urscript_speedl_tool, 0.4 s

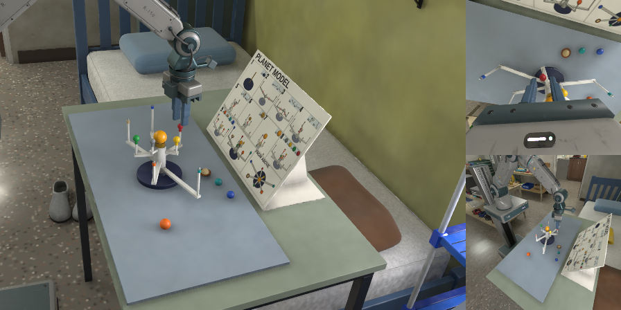R -78 702 1208, 0 100 0, 66 0 -75, 26. Base. Camera 865, 5 56 83, 100 -9 0

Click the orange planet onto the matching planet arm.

speedl(in_tool([-0.064, 0.070, -0.060, 0.00, 0.00, 0.00]), a=5)
rq_move(150)
set_base([0.000, 0.000, 0.000])
